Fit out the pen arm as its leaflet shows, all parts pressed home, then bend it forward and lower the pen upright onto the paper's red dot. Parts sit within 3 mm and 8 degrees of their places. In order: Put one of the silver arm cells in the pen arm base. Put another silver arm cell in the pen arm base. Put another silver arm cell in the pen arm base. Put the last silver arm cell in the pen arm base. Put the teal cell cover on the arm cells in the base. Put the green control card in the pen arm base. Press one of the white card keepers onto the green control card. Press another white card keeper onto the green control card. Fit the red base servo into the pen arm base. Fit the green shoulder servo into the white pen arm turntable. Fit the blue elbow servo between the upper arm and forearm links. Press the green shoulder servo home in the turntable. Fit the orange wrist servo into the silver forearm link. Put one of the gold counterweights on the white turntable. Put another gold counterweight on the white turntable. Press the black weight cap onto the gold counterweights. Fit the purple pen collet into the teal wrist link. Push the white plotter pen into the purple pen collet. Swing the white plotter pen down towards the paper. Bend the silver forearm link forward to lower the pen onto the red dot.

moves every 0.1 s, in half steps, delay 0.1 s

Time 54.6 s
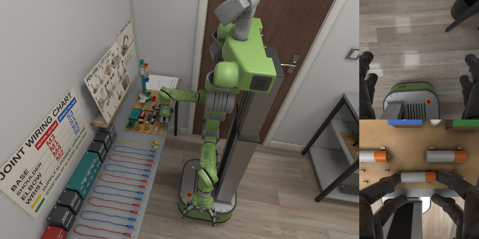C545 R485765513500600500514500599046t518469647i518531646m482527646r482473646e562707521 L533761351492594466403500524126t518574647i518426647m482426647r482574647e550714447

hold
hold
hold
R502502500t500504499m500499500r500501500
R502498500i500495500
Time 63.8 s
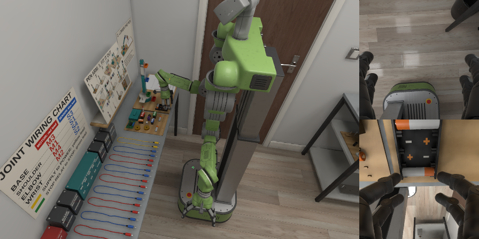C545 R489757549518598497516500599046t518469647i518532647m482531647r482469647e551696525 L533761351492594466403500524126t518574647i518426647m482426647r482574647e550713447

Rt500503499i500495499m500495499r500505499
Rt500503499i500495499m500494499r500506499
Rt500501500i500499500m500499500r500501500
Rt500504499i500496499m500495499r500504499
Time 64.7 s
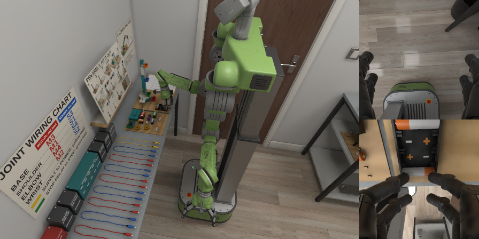C545 R489757549518598497516500599025t519479646i518521646m482519646r482481646e551696525 L533761351492594466403500524126t518574647i518426647m482426647r482574647e550713447

R500508500t500499501i500501501m500503501r500497501
R502504500t500499501
R502492498i500502501
R499482492i500502501m500501500
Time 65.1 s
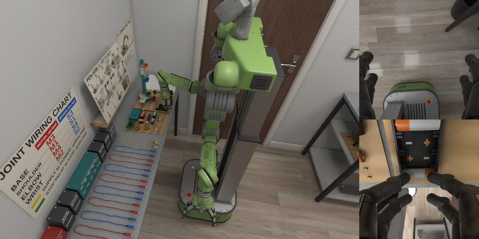C545 R489758549517598497516500599023t518480646i518520646m482520647r482480647e551696525 L533761351492594466403500524126t518574647i518426647m482426647r482574647e550713447

R487478471
R475482445t500497500i500503500m500503500r500497500
R469488427t500492500i500508500m500508500r500492500
R470494419t500487500i500513500m500513500r500487500
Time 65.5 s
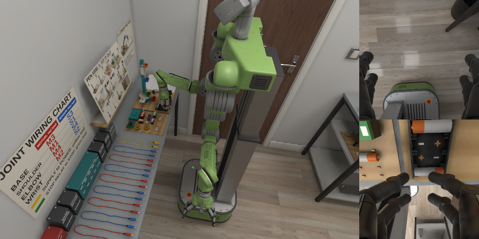C545 R486754543517598497516500599027t518478647i518522647m482521647r482479647e549695524 L533761351492594466403500524126t518574647i518426647m482426647r482574647e550713447

R474500419t500488500i500512500m500512500r500487500
R479502430500498502500
R487504448
R493504467m500502500
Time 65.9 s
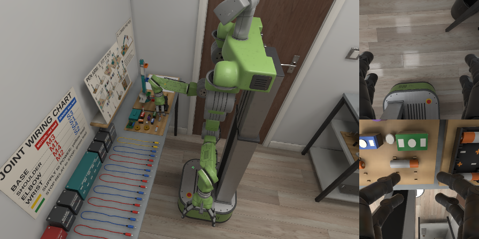C545 R481754529518598498516499599051t518466647i518533647m482533647r482467647e546696522 L533761351492594466403501524126t518574647i518426647m482426647r482574647e550713447

R497504486498500500500i500501500
hold
hold
R502502500
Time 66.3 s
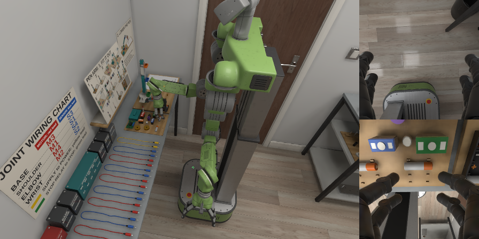C545 R479755523518598498515499599055t518464647i518535647m482535647r482464647e545696522 L533761351492594466403500524126t518574647i518426647m482426647r482574647e550713447

R502516500
R502530500500502500500
R502540500
R502536500
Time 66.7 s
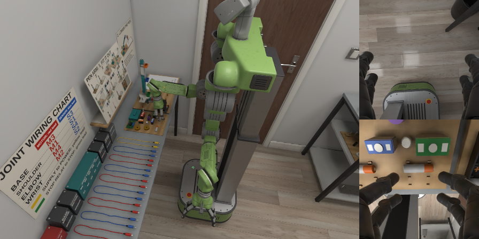C545 R479757523518598498515499599055t518464647i518536647m482536647r482464647e545698522 L533761351492594466403500524126t518574647i518426647m482426647r482574647e550713447

R502522500500500502500
hold
R502500500
Rt500503500i500497500m500497500r500503500
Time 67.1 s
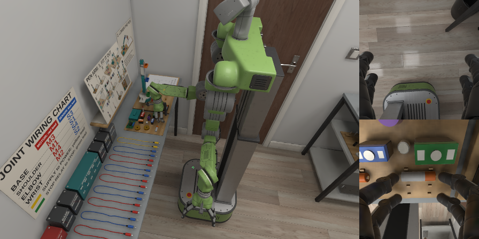C545 R479763523518598498516500599055t518464647i518536647m482536647r482464647e545700522 L533761351492594466403500524126t518574647i518426647m482426647r482574647e550713447

Rt500509500i500491500m500491500r500509500
Rt500502499i500497499m500497499r500503499
Rt500504499i500495499m500495499r500505499
Rt500504499i500494499m500496499r500504499
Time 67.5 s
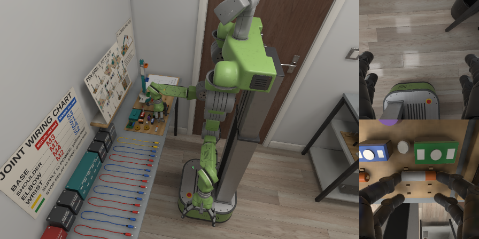C545 R479764523517598498516500599047t518468647i518532647m482530647r482469647e545700522 L533761351492594466403500524126t518574647i518426647m482426647r482574647e550713447

hold
hold
hold
hold
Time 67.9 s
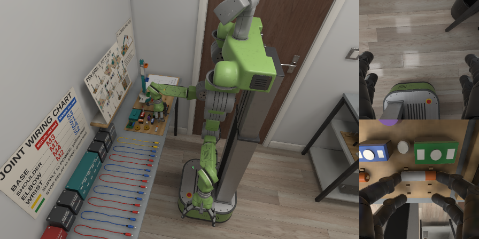C545 R479763523517598498516500599047t518469647i518531647m482527646r482472646e545700522 L533761351492594466403500524126t518574647i518426647m482426647r482574647e550713447

hold
R500494500
R502488500
R508488499
R514494499
